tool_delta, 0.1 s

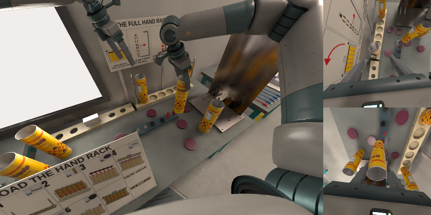R 121 333 478, 35 93 13, -38 1 92, 62. L -180 234 548, 23 94 26, 72 1 -69, 96. Base. Camera 624, 0 73 68, 100 0 0

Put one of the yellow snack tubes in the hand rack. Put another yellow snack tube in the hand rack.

R449568520488499471491 L418509484490499524500 B500500500
